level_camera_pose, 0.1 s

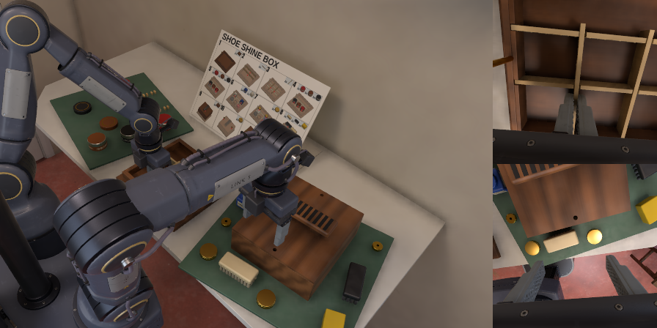R 73 701 524, 0 100 0, 68 0 -73, 80. L -208 892 819, 1 100 0, 73 0 -69, 4. Base. Camera 1825, 4 71 70, 100 -5 0
R518675381500600500568500427080 L448723455501600500573500431004 B500500500

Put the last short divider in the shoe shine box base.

L448723455501600500573500431017
